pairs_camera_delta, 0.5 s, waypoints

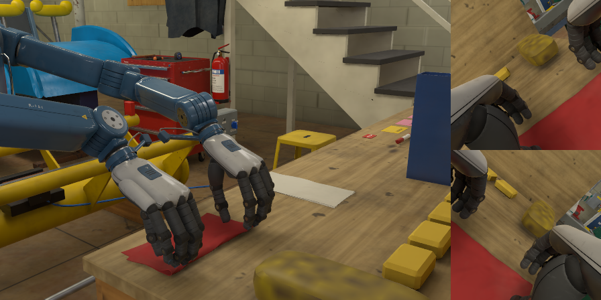R -103 198 933, 12 97 21, 83 2 -56, 54, tips 21 29 177, 30 104 178, 5 104 178, -17 101 173, -40 107 155. L 28 156 1083, 10 98 18, -71 -5 70, 55, tips 21 -29 177, 30 -104 178, 5 -105 178, -18 -102 173, -40 -106 155. Camera 1345, -1 -96 -28

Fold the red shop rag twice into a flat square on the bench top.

R: position x=+7 y=-39 z=-10 rotation rx=-0.2 ry=-7.1 rz=-1.5 grip=+2 thumb thumb_x=+0 thumb_y=-2 thumb_z=+0 index index_x=+0 index_y=+1 index_z=+0 middle middle_x=+0 middle_y=+1 middle_z=+0 ring ring_x=-1 ring_y=+5 ring_z=+0 little little_x=+1 little_y=+2 little_z=+0 | L: position x=-13 y=-39 z=-8 rotation rx=+0.6 ry=+6.8 rz=+0.0 grip=+1 thumb thumb_x=+0 thumb_y=+1 thumb_z=+0 index index_x=+0 index_y=-1 index_z=+0 middle middle_x=+0 middle_y=+0 middle_z=+0 ring ring_x=+0 ring_y=-4 ring_z=+0 little little_x=+0 little_y=-2 little_z=+0
